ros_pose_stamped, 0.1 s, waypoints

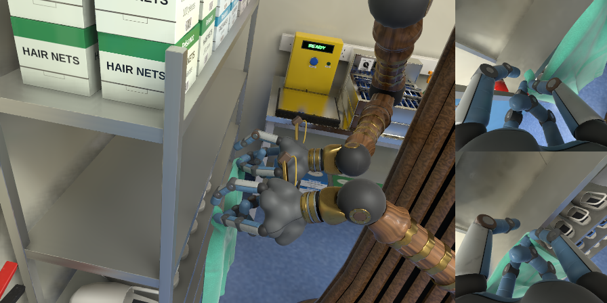R 301 -396 1028, 54 -77 -34, -20 28 -94, 0, tips 0 -45 179, 9 0 177, 0 -26 113, -10 0 179. L 472 -233 1034, 46 -71 -53, -84 -54 0, 0, tips 0 5 176, 44 0 179, 9 -10 183, 26 0 114. Camera 857 203 1571, -54 -65 -54, -81 57 12
right_pose: {position: {x: 0.3008, y: -0.3963, z: 1.0277}, orientation: {x: -0.248, y: 0.781, z: -0.546, w: 0.174}}
right_gripper: {position: 0.0000}
right_thumb: {thumb_x: 0.0000, thumb_y: -0.0446, thumb_z: 0.1789}
right_index: {index_x: 0.0089, index_y: -0.0002, index_z: 0.1773}
right_middle: {middle_x: 0.0000, middle_y: -0.0258, middle_z: 0.1132}
right_ring: {ring_x: -0.0104, ring_y: -0.0004, ring_z: 0.1786}
left_pose: {position: {x: 0.4722, y: -0.2330, z: 1.0336}, orientation: {x: 0.769, y: -0.419, z: 0.423, w: 0.233}}
left_gripper: {position: 0.0000}
left_thumb: {thumb_x: 0.0000, thumb_y: 0.0053, thumb_z: 0.1760}
left_index: {index_x: 0.0445, index_y: 0.0000, index_z: 0.1786}
left_middle: {middle_x: 0.0094, middle_y: -0.0101, middle_z: 0.1834}
left_ring: {ring_x: 0.0255, ring_y: 0.0000, ring_z: 0.1136}

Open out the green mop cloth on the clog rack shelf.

right_pose: {position: {x: 0.3006, y: -0.3964, z: 1.0267}, orientation: {x: -0.252, y: 0.782, z: -0.543, w: 0.173}}
right_thumb: {thumb_x: 0.0000, thumb_y: -0.0447, thumb_z: 0.1789}
right_index: {index_x: 0.0035, index_y: -0.0002, index_z: 0.1739}
right_middle: {middle_x: 0.0000, middle_y: -0.0256, middle_z: 0.1138}
right_ring: {ring_x: -0.0054, ring_y: -0.0005, ring_z: 0.1759}
left_pose: {position: {x: 0.4725, y: -0.2328, z: 1.0324}, orientation: {x: 0.766, y: -0.425, z: 0.421, w: 0.236}}
left_thumb: {thumb_x: 0.0000, thumb_y: 0.0025, thumb_z: 0.1745}
left_index: {index_x: 0.0442, index_y: 0.0000, index_z: 0.1786}
left_middle: {middle_x: 0.0070, middle_y: -0.0037, middle_z: 0.1802}
left_ring: {ring_x: 0.0254, ring_y: 0.0000, ring_z: 0.1136}
